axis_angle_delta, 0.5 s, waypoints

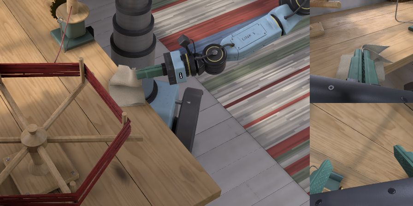R 398 -361 230, 0 0 -100, 0 -100 0, 110. L 359 107 62, 34 -92 -18, -91 -27 -31, 2. Camera 1360 322 1067, -66 -11 -74, -21 98 4

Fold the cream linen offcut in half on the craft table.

right position: 0.0 0.0 0.0
left position: 1.0 0.2 -0.6; rotation: -0.29 0.95 0.12 20.2; gripper: 0.0
